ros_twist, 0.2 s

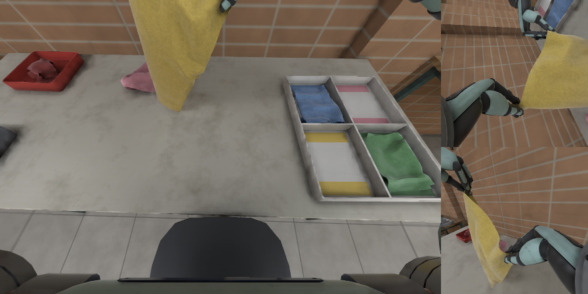R 544 -8 333, -13 77 -63, 98 17 1, 0, tips 13 33 106, 18 39 105, 6 41 107. L 590 151 454, 59 38 -71, -58 81 -5, 0, tips 11 -35 106, 18 -44 106, 3 -35 103. Base. Head 0 49. Camera 192 0 449, 46 0 -89, 0 -100 0

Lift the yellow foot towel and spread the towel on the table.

right_twist: {linear: {x: 0.030, y: -0.022, z: 0.048}, angular: {x: -0.30, y: -0.10, z: 0.07}}
right_gripper: {position: 0.000}
right_thumb: {thumb_x: 0.000, thumb_y: 0.000, thumb_z: 0.000}
right_index: {index_x: 0.000, index_y: 0.000, index_z: 0.000}
right_middle: {middle_x: 0.000, middle_y: 0.000, middle_z: 0.000}
left_twist: {linear: {x: 0.003, y: 0.022, z: -0.016}, angular: {x: -0.39, y: 0.37, z: 0.36}}
left_gripper: {position: 0.000}
left_thumb: {thumb_x: 0.000, thumb_y: 0.000, thumb_z: 0.000}
left_index: {index_x: 0.000, index_y: 0.000, index_z: 0.000}
left_middle: {middle_x: 0.000, middle_y: 0.000, middle_z: 0.000}
cmd_vel: {linear: {x: 0.000, y: 0.000}, angular: {z: 0.00}}
head: {pan: 0.00, tilt: 0.00}
